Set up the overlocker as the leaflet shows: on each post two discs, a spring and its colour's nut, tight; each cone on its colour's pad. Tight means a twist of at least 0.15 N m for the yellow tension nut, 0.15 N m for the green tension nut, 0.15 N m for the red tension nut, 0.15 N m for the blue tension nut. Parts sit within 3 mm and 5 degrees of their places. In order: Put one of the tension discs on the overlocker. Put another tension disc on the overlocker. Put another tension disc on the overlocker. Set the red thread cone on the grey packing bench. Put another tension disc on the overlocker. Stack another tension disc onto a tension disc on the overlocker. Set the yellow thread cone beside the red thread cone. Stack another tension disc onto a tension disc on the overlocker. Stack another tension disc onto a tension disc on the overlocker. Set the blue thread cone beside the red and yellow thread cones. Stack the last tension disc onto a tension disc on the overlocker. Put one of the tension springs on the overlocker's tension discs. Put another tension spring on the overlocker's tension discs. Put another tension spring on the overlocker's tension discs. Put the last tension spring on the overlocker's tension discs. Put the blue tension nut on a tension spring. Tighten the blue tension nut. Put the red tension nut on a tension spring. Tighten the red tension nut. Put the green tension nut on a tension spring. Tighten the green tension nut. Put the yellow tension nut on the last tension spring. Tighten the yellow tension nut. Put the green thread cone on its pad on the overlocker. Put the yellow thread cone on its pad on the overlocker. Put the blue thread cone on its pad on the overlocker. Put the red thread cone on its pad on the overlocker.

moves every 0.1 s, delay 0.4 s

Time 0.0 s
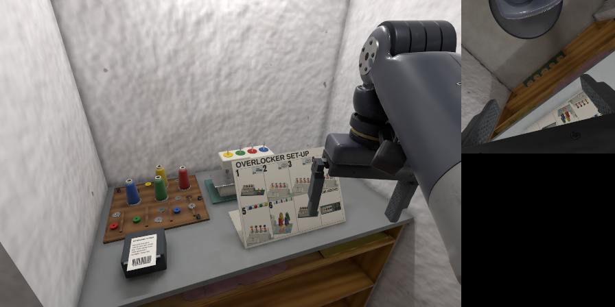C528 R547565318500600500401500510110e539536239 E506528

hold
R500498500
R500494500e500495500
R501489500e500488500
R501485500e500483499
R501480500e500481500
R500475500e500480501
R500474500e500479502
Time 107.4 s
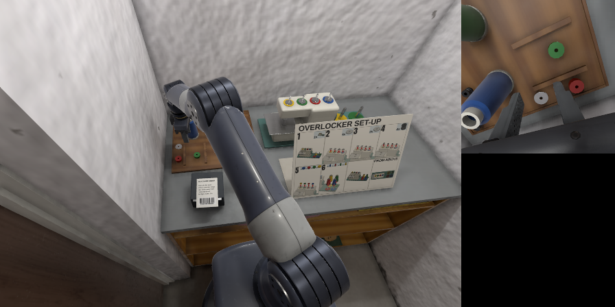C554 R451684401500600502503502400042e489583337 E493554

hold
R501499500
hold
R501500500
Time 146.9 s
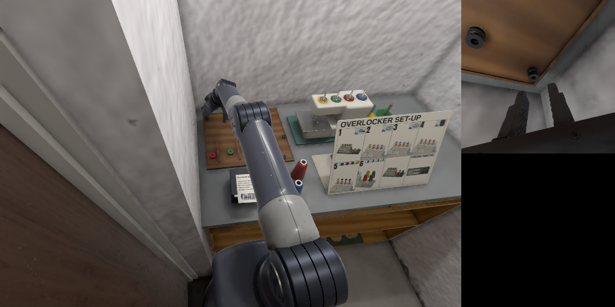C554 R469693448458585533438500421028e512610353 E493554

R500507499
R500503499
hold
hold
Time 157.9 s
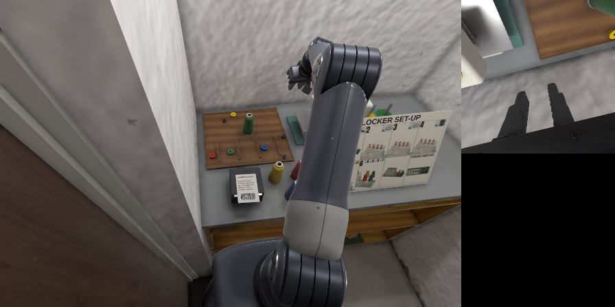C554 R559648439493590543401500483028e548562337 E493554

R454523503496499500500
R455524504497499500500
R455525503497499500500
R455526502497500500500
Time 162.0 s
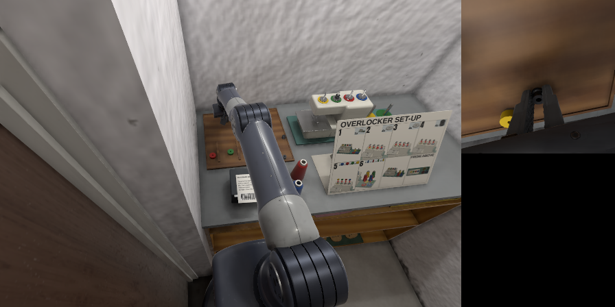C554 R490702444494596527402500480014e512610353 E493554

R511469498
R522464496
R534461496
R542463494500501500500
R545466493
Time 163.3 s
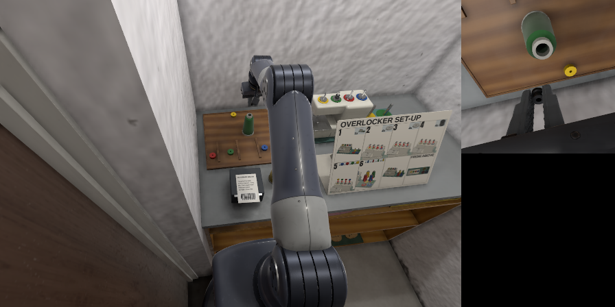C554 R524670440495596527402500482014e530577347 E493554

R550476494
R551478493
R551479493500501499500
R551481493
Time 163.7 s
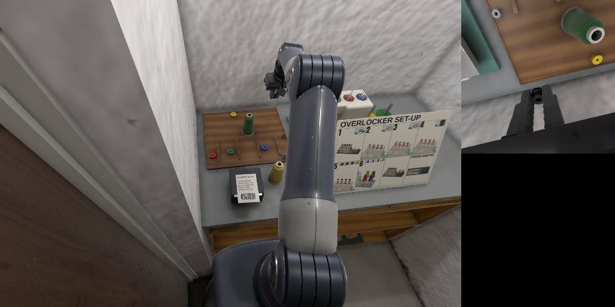C554 R546658437495596527402500482014e541570343 E493554

R551483493500501500500
R550488493
R544495494
R529505496
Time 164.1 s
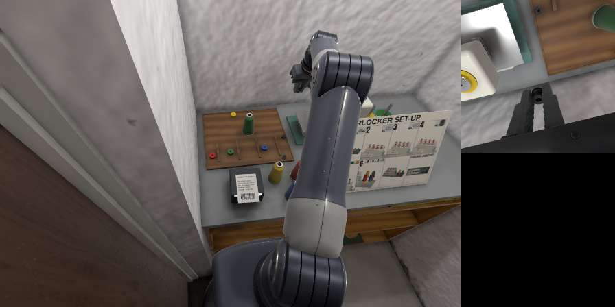C554 R568648435495596527401500484014e552568340 E493554

R513511498
R504508499
hold
hold
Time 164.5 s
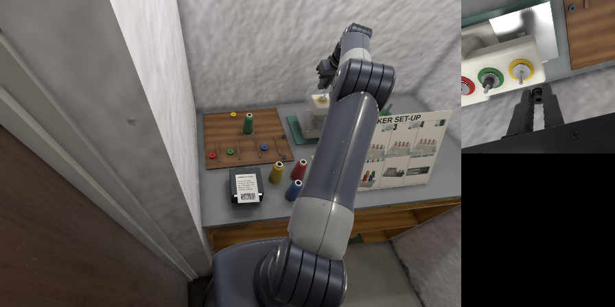C554 R590643433495596527401499484014e562572339 E493554

hold
hold
hold
R499499499
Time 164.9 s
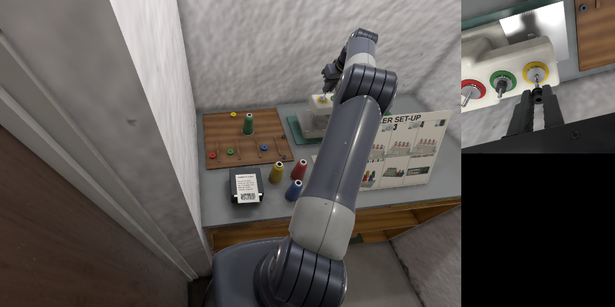C554 R594646433495596527401500485014e564574340 E493554

hold
R499499499
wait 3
R500501498
R500502498
R500503499
R500503499
R501502498
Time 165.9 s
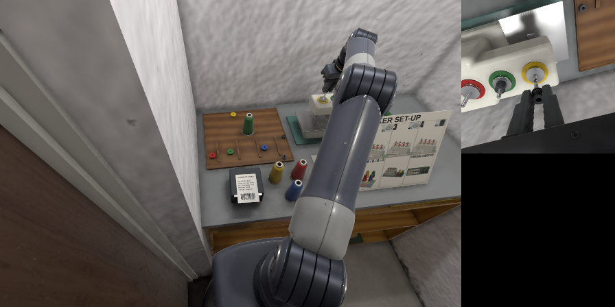C554 R593646433495596527401500485014e564574340 E493554

hold
hold
R500500499
R499501500
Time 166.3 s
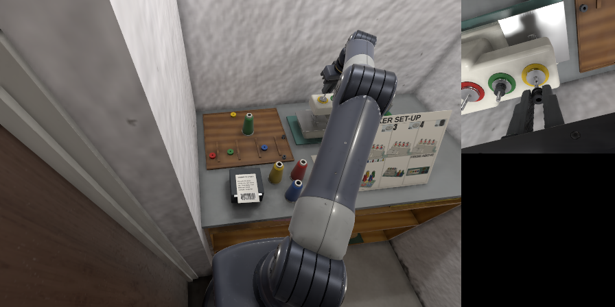C554 R593648433495596527401500485014e564575340 E493554

hold
R499501499
R499501498
R500502498
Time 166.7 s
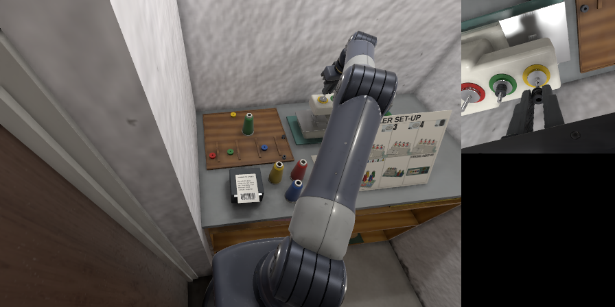C554 R594649432495596527401500485014e564575340 E493554

R501503498
R501505498
R500504498
R500504498
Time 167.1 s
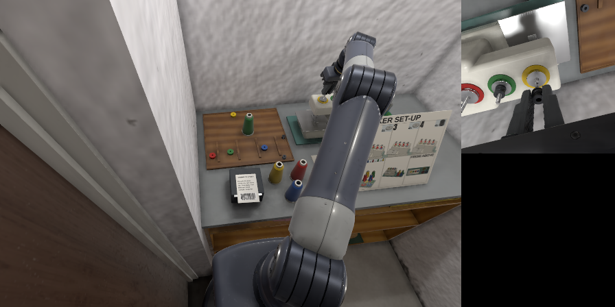C554 R593649433496596527401500485014e564575340 E493554

R500504498
R500504498
R500504498
R500505498
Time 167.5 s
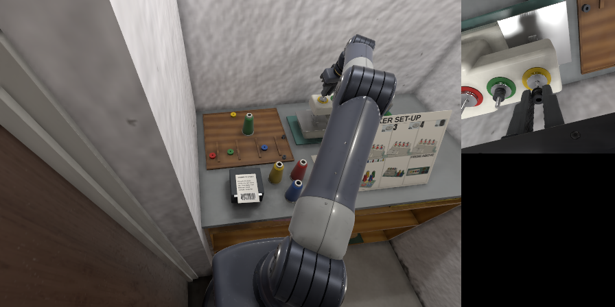C554 R594651433495596528401500485014e565575340 E493554

R500506498
R501505498
R501504498
R500502498
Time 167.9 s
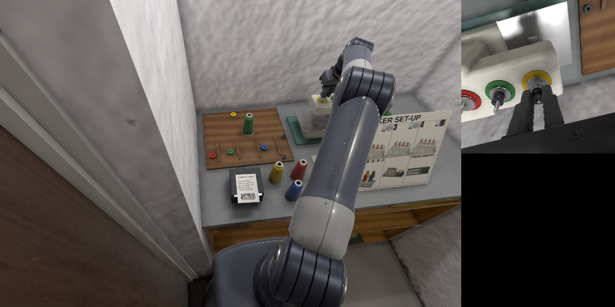C554 R594653433495596528401500485014e565576340 E493554

R500501498
hold
hold
R500499498500501500515
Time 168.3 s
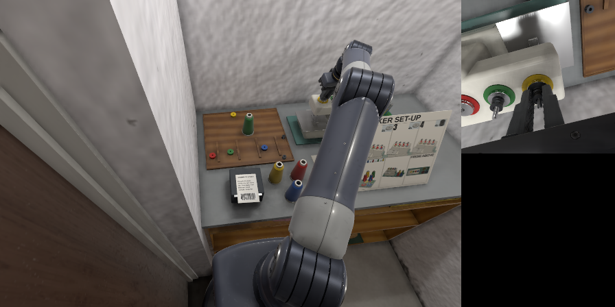C554 R594655433495596528401500484014e565577341 E493554

R500499498500501500514
hold
hold
hold
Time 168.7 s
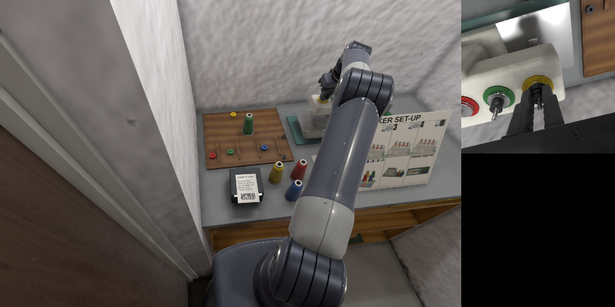C554 R594656433495596528401500485014e565577341 E493554

hold
R500490498
R498480497499500500500
R489472494498500500500
R478473492496501499500
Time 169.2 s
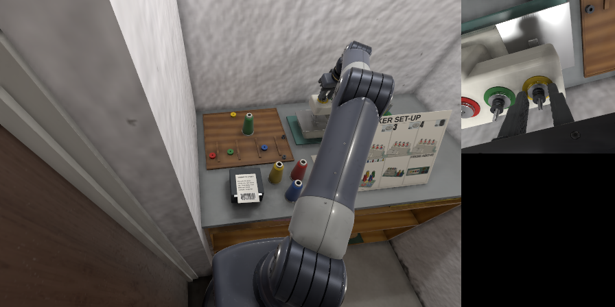C554 R594656432496596527401500485028e565577341 E493554

R466491488494502499500
R458515485493502500500
R459529483493502499500
R463535484493502499500
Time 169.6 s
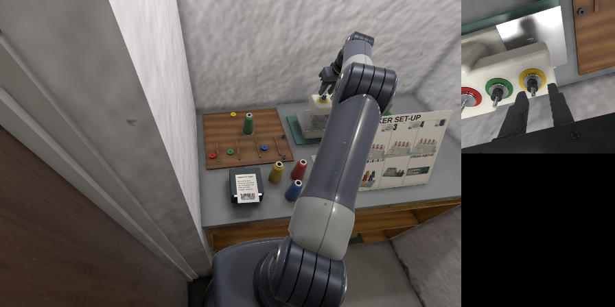C554 R590647431496597525401499486028e563573339 E493554

R466540486493502500500
R470543487493502500500
R476544490493502499500
R480546492493502499500
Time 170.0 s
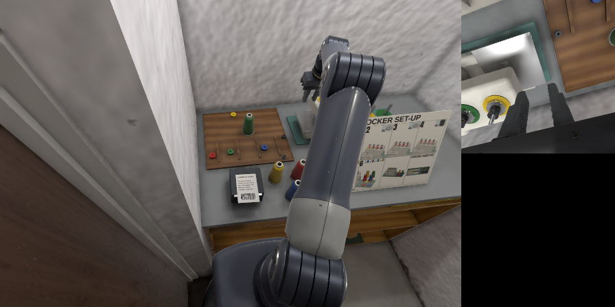C554 R574655425498599515401500489028e555567339 E493554

R487545494495502499500
R493542496497501500500
R497533497
R500521498500500500500
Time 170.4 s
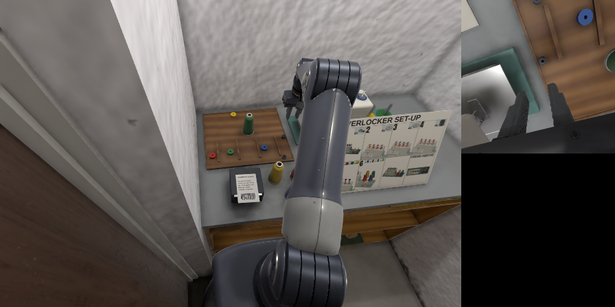C554 R561674420499600504400500492028e549573344 E493554

R501510498
hold
hold
hold
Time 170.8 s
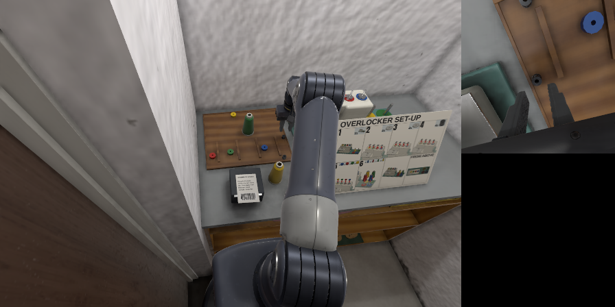C554 R559691419500600500400500493028e547584349 E493554

hold
hold
R501499500
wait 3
R500504498
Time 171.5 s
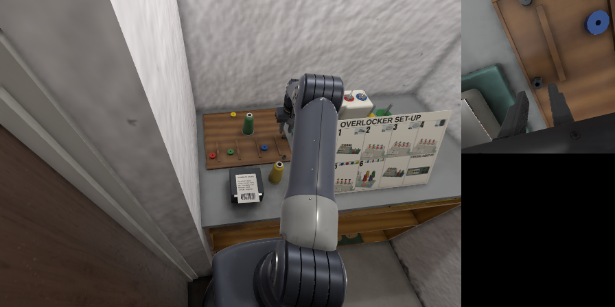C554 R559693418500600500400500493028e547586350 E493554

R500510497
R501515498
R501516499
R500513499
R499508499
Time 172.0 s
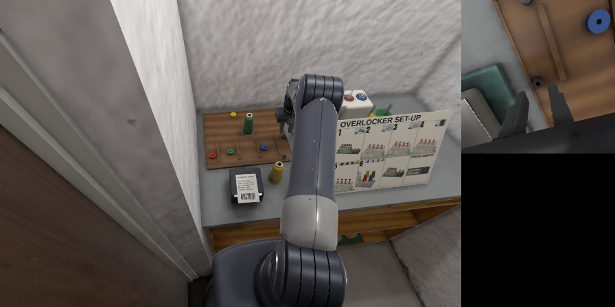C554 R559693418500600500400500493028e548586350 E493554

R500504499
hold
hold
R500499499500500500472
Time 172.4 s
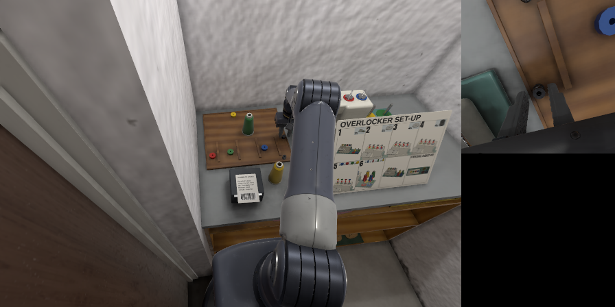C554 R559700418500600500400500493028e548590351 E493554

hold
hold
hold
hold
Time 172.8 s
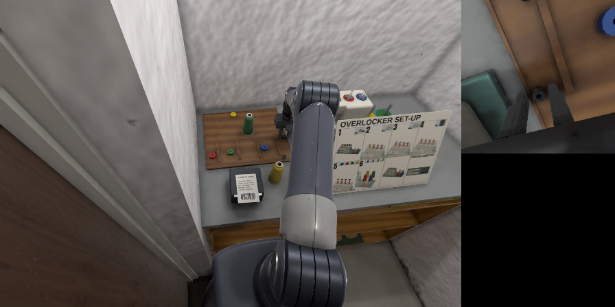C554 R559701418500600500400500493028e548591351 E493554

hold
R500492500
R500483500
R499471500
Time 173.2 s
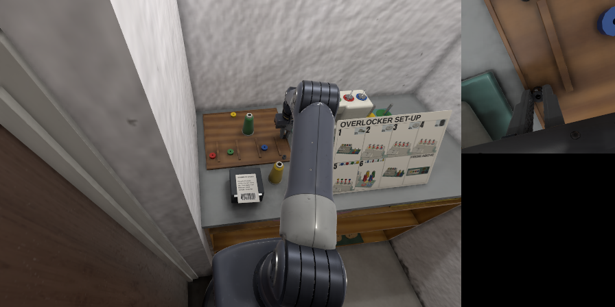C554 R559701418500600500400500493014e548591351 E493554

R498462500
R497455503
R497451505
R496449506
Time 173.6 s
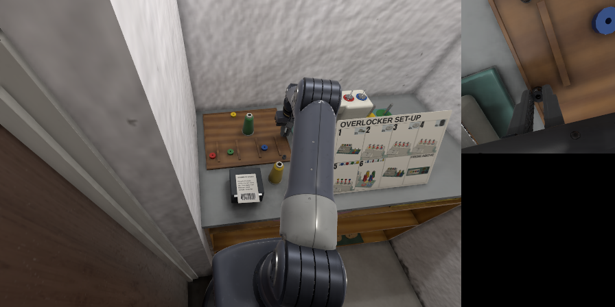C554 R559696418500600500400500493014e548589351 E493554

R495449507
R495449508
R495451509
R496452509
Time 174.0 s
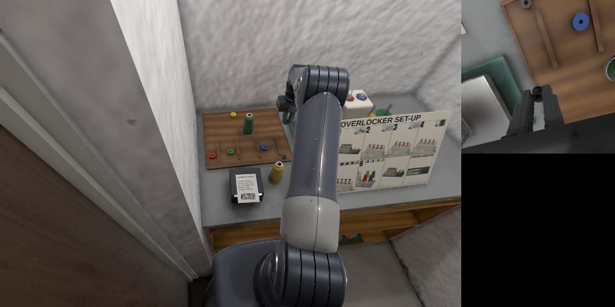C554 R558673421500600500400500493014e546576346 E493554

R497459508
R497472506
R498486504
R499495502
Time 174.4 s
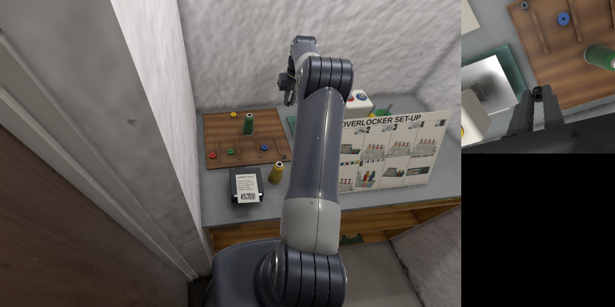C554 R556654424500600500400500493014e545572344 E493554

hold
hold
hold
B500497500
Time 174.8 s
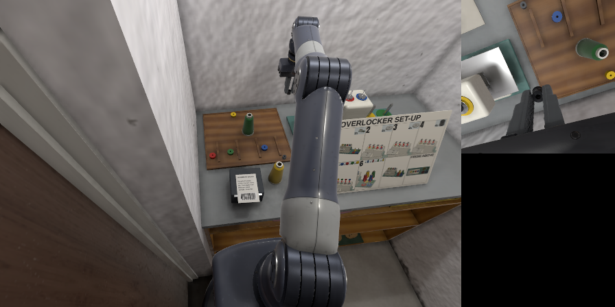C554 R555644427500600500400500493014e544572344 E493554

B500489500
B500476500
B500464500
B500454499
B500446499
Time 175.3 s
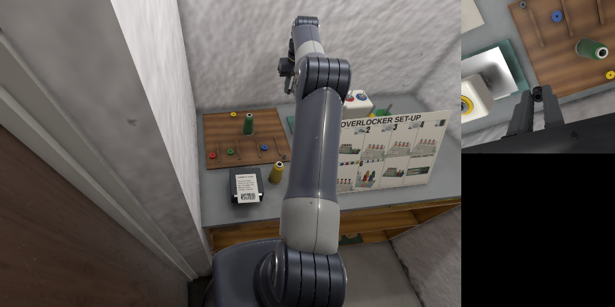C554 R555644427500600500400500493014e544572344 E493554

B499441500
B499437500
B500437499
B500439499
